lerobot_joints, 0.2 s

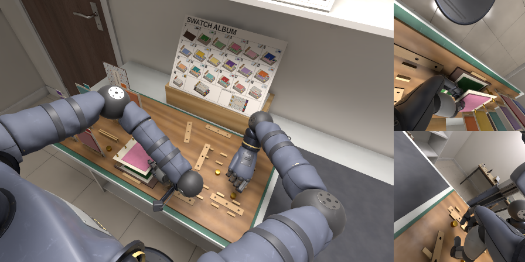R joints 74 32 -89 70 103 -108 -151, 492 -212 64, -2 12 -99, -99 -16 0, 17, tips 17 24 106, 17 69 108, 6 43 75, -10 40 66, -21 39 60. L joints 78 -6 -118 91 70 -115 0, 391 82 77, 27 96 -4, -9 6 99, 1, tips 15 -40 124, 24 -55 126, 6 -57 125, -10 -43 56, -22 -42 51. Torso joints 707. Base. Camera 92 -241 748, 58 29 -76, 48 -87 3
{"right_j1.pos": 73.6, "right_j2.pos": 31.7, "right_j3.pos": -88.7, "right_j4.pos": 70.2, "right_j5.pos": 103.1, "right_j6.pos": -107.6, "right_j7.pos": -150.6, "right_grip.pos": 18, "right_thumb_x.pos": 16.9, "right_thumb_y.pos": 24.2, "right_thumb_z.pos": 106.4, "right_index_x.pos": 16.9, "right_index_y.pos": 69.5, "right_index_z.pos": 107.9, "right_middle_x.pos": 6.5, "right_middle_y.pos": 43.3, "right_middle_z.pos": 74.5, "right_ring_x.pos": -9.6, "right_ring_y.pos": 40.2, "right_ring_z.pos": 65.7, "right_little_x.pos": -21.0, "right_little_y.pos": 38.5, "right_little_z.pos": 60.1, "left_j1.pos": 77.9, "left_j2.pos": -6.2, "left_j3.pos": -118.0, "left_j4.pos": 90.5, "left_j5.pos": 70.1, "left_j6.pos": -114.9, "left_j7.pos": 0.2, "left_grip.pos": 1, "left_thumb_x.pos": 14.6, "left_thumb_y.pos": -40.1, "left_thumb_z.pos": 123.9, "left_index_x.pos": 24.0, "left_index_y.pos": -55.2, "left_index_z.pos": 125.6, "left_middle_x.pos": 6.1, "left_middle_y.pos": -56.7, "left_middle_z.pos": 124.8, "left_ring_x.pos": -10.3, "left_ring_y.pos": -43.0, "left_ring_z.pos": 56.0, "left_little_x.pos": -22.1, "left_little_y.pos": -42.2, "left_little_z.pos": 50.8, "t1.pos": 707.0, "forward.pos": 0.0, "left.pos": 0.0, "turn_left.pos": 0.0}

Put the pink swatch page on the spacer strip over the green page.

{"right_j1.pos": 73.6, "right_j2.pos": 31.7, "right_j3.pos": -88.7, "right_j4.pos": 70.2, "right_j5.pos": 103.2, "right_j6.pos": -107.6, "right_j7.pos": -150.6, "right_grip.pos": 18, "right_thumb_x.pos": 17.1, "right_thumb_y.pos": 23.5, "right_thumb_z.pos": 106.4, "right_index_x.pos": 16.8, "right_index_y.pos": 69.3, "right_index_z.pos": 107.1, "right_middle_x.pos": 6.5, "right_middle_y.pos": 43.3, "right_middle_z.pos": 74.6, "right_ring_x.pos": -9.7, "right_ring_y.pos": 40.3, "right_ring_z.pos": 65.8, "right_little_x.pos": -20.7, "right_little_y.pos": 38.5, "right_little_z.pos": 59.9, "left_j1.pos": 75.4, "left_j2.pos": -4.6, "left_j3.pos": -116.0, "left_j4.pos": 90.8, "left_j5.pos": 66.8, "left_j6.pos": -114.9, "left_j7.pos": -0.4, "left_grip.pos": 0, "left_thumb_x.pos": 17.3, "left_thumb_y.pos": -57.1, "left_thumb_z.pos": 116.9, "left_index_x.pos": 21.2, "left_index_y.pos": -45.4, "left_index_z.pos": 121.9, "left_middle_x.pos": 5.1, "left_middle_y.pos": -48.3, "left_middle_z.pos": 120.7, "left_ring_x.pos": -10.6, "left_ring_y.pos": -42.5, "left_ring_z.pos": 55.7, "left_little_x.pos": -21.7, "left_little_y.pos": -42.2, "left_little_z.pos": 50.7, "t1.pos": 706.9, "forward.pos": 0.0, "left.pos": 0.0, "turn_left.pos": 0.0}
